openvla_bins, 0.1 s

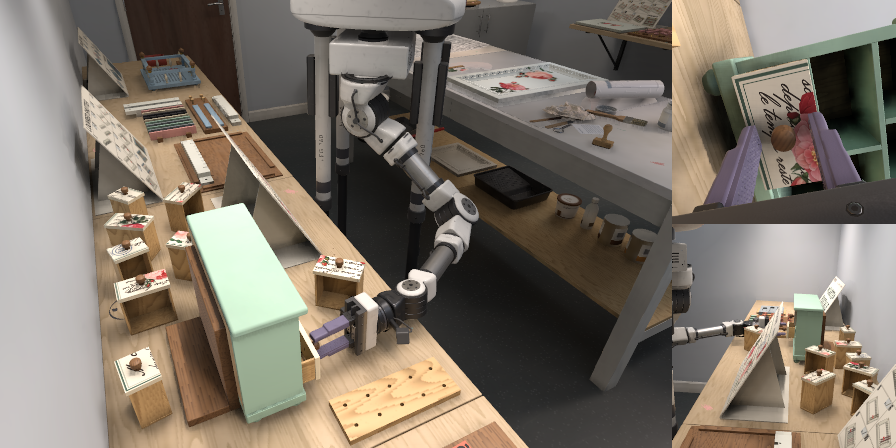R -33 221 840, -84 30 -45, 0 -83 -55, 39. Base. Camera 718, 0 -83 -55

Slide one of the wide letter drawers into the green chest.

126 128 127 128 128 128 89 128 128 128
